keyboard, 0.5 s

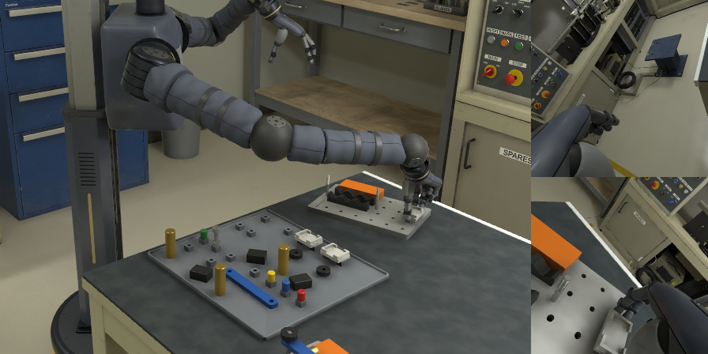R 378 766 1550, 1 100 0, 52 0 85, 48, tips 15 15 124, 24 79 125, 6 79 125, -10 42 56, -22 42 51. L 93 546 2090, 0 100 0, -100 0 -3, 96, tips 15 12 123, 21 -106 124, 4 -106 125, -12 -107 122, -28 -104 102. Base. Camera 802, 1 41 91, 100 -3 0

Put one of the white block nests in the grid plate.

R> f8 x15 thumb 0 -12 4 index 1 7 2 middle 0 7 2
